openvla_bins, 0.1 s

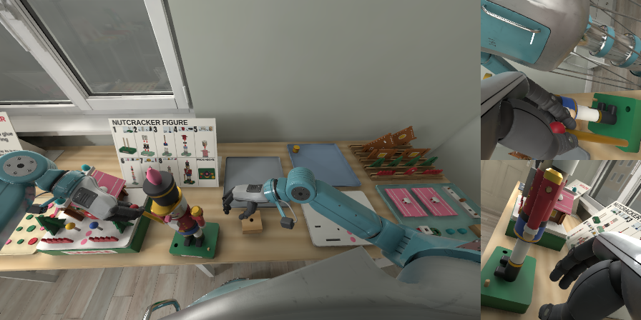R -16 164 498, -34 74 58, -88 -47 8, 30, tips 15 24 125, 24 69 126, 7 70 125. L -288 139 444, 38 37 85, -80 -33 50, 3, tips 15 -37 124, 24 -56 126, 6 -55 125. Base. Head -16 48. Camera 623, 0 -67 -74

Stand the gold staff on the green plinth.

128 128 128 128 128 128 82 128 128 128 128 128 128 128 128 128 129 140 120 129 131 125 0 128 128 128 128 128 128 128 128 128 128 128 128 128 128
